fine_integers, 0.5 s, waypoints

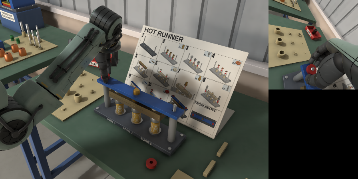R 389 349 158, 0 0 -100, 11 99 0, 32, tips 19 30 149, 31 82 150, 9 82 150, -13 48 80. Base. Camera 341 -407 597, 16 81 -56, 98 -20 -1
38854,34934,15814,1735,31339,63,3249,1916,3035,14862,3113,8190,14971,858,8200,14962,-1324,4835,7973,0,0,0

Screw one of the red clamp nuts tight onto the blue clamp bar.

38876,34849,15734,5692,30876,40,529,2463,7840,12789,2755,5693,14119,688,5710,13917,-1324,4841,7442,21,0,-4
